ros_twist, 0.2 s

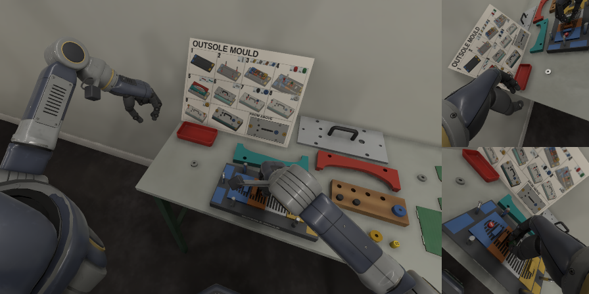R 429 14 61, 0 0 -100, 97 26 0, 7, tips 15 35 124, 24 55 126, 6 60 125, -10 43 56, -22 42 51. L 486 402 163, 0 0 -100, -71 71 0, 24, tips 15 -27 125, 23 -66 125, 7 -66 125, -10 -40 66, -21 -39 59. Base. Camera 105 28 606, 60 22 -77, 34 -94 0

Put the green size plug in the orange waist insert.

right_twist: {linear: {x: 0.000, y: 0.004, z: -0.023}, angular: {x: 0.00, y: 0.00, z: 0.00}}
right_gripper: {position: 0.000}
right_thumb: {thumb_x: 0.000, thumb_y: 0.000, thumb_z: 0.000}
right_index: {index_x: 0.000, index_y: 0.000, index_z: 0.000}
right_middle: {middle_x: 0.000, middle_y: 0.000, middle_z: 0.000}
right_ring: {ring_x: 0.000, ring_y: 0.000, ring_z: 0.000}
right_little: {little_x: 0.000, little_y: 0.000, little_z: 0.000}
left_twist: {linear: {x: 0.000, y: 0.000, z: 0.000}, angular: {x: 0.00, y: 0.00, z: 0.00}}
left_gripper: {position: 0.024}
left_thumb: {thumb_x: 0.000, thumb_y: 0.000, thumb_z: 0.000}
left_index: {index_x: 0.000, index_y: 0.000, index_z: 0.000}
left_middle: {middle_x: 0.000, middle_y: 0.000, middle_z: 0.000}
left_ring: {ring_x: 0.000, ring_y: 0.000, ring_z: 0.000}
left_little: {little_x: 0.000, little_y: 0.000, little_z: 0.000}
cmd_vel: {linear: {x: 0.000, y: 0.000}, angular: {z: 0.00}}
